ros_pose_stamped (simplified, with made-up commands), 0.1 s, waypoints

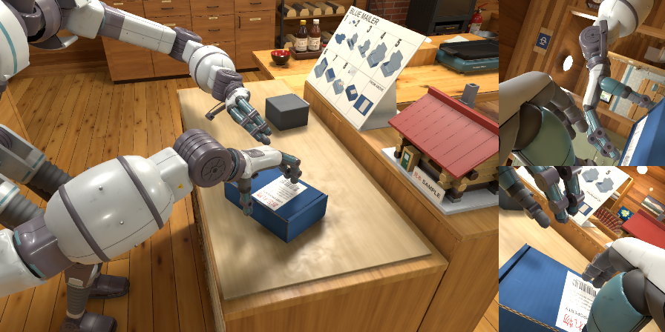R 713 -270 865, 24 19 -95, 76 58 30, 111, tips 21 -8 153, 29 124 154, 6 124 155. L 700 -134 934, 62 -62 -48, 19 71 -68, 40, tips 21 -27 154, 30 -88 155, 5 -88 154. Base. Camera 675 -920 1388, -1 82 -57, 100 0 -1
right_pose: {position: {x: 0.7135, y: -0.2699, z: 0.8648}, orientation: {x: 0.436, y: 0.887, z: 0.137, w: 0.066}}
right_gripper: {position: 0.1113}
right_thumb: {thumb_x: 0.0213, thumb_y: -0.0076, thumb_z: 0.1535}
right_index: {index_x: 0.0294, index_y: 0.1241, index_z: 0.1545}
right_middle: {middle_x: 0.0058, middle_y: 0.1240, middle_z: 0.1548}
left_pose: {position: {x: 0.7000, y: -0.1341, z: 0.9338}, orientation: {x: -0.041, y: 0.860, z: -0.377, w: 0.342}}
left_gripper: {position: 0.0402}
left_thumb: {thumb_x: 0.0213, thumb_y: -0.0274, thumb_z: 0.1538}
left_index: {index_x: 0.0300, index_y: -0.0880, index_z: 0.1546}
left_middle: {middle_x: 0.0054, middle_y: -0.0881, middle_z: 0.1545}
base: {forward: 0.0000, left: 0.0000, turn_left: 0.000}

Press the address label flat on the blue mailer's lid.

right_pose: {position: {x: 0.7176, y: -0.2726, z: 0.8657}, orientation: {x: 0.425, y: 0.895, z: 0.125, w: 0.062}}
right_gripper: {position: 0.1190}
right_thumb: {thumb_x: 0.0213, thumb_y: -0.0167, thumb_z: 0.1505}
right_index: {index_x: 0.0294, index_y: 0.1331, index_z: 0.1515}
right_middle: {middle_x: 0.0058, middle_y: 0.1330, middle_z: 0.1528}
left_pose: {position: {x: 0.7011, y: -0.1344, z: 0.9335}, orientation: {x: -0.043, y: 0.860, z: -0.380, w: 0.339}}
left_gripper: {position: 0.0400}
left_thumb: {thumb_x: 0.0215, thumb_y: -0.0274, thumb_z: 0.1537}
left_index: {index_x: 0.0300, index_y: -0.0888, index_z: 0.1544}
left_middle: {middle_x: 0.0055, middle_y: -0.0876, middle_z: 0.1543}
base: {forward: -0.0005, left: -0.0008, turn_left: 0.001}
